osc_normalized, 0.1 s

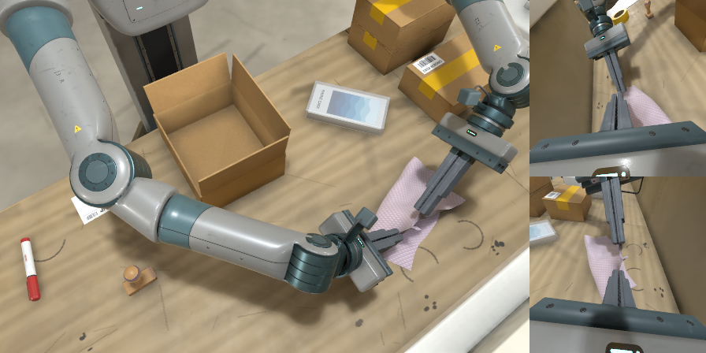R 796 98 67, 8 78 -62, 99 -10 0, 2. L 791 160 122, 20 -75 -62, -94 4 -35, 2. Camera 885 -258 809, -40 27 -88, 57 82 -1

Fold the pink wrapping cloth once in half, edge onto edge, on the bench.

[0.000, 0.000, 0.000, 0.000, 0.000, 0.000, 1.00, 0.013, 0.006, -0.008, -0.003, 0.010, 0.009, 0.96]
